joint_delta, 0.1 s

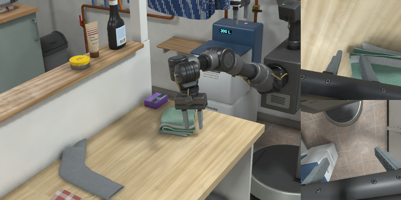R joints 159 -6 -121 67 66 107 -57, 313 51 207, 0 0 -100, 0 100 0, 110. L joints 156 49 107 37 -65 92 -39, 131 843 35, -15 2 -99, 95 27 -14, 42. Torso joints 369. Camera -604 2133 879, 52 -73 -44, -82 -57 -4

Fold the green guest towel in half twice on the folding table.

L519500494481514514508499
